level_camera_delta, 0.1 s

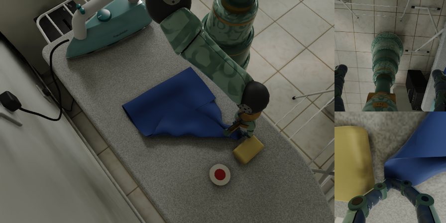R 200 642 181, 14 98 -16, -62 21 75, 0, tips 0 -2 97, 0 4 97. L 468 299 416, 0 100 0, -77 0 -63, 83, tips 0 50 96, 0 -49 97. Camera 1533, 1 94 35, 100 -1 0

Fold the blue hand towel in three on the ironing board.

R501502500t500514492i500482490 L500500500500500500500
